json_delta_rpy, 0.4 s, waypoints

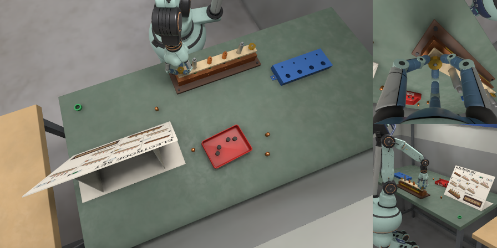R 264 -43 91, -1 10 -99, -32 94 10, 25, tips 0 -20 146, 18 11 147, -18 11 147. Base. Camera 717 -91 760, -30 4 -95, 19 98 -2

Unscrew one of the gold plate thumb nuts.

{"arm": {"position": {"x": 0.2, "y": 0.6, "z": 0.0}, "rotation": {"roll": 0.4, "pitch": -1.1, "yaw": 11.4}, "grip": 0.23, "thumb": {"thumb_x": 0.0, "thumb_y": -4.1, "thumb_z": 0.0}, "index": {"index_x": 4.9, "index_y": 1.5, "index_z": -0.6}, "middle": {"middle_x": -3.4, "middle_y": 2.1, "middle_z": -1.0}}, "base": {"forward": 0.1, "left": 0.2, "turn_left": 0.0}}
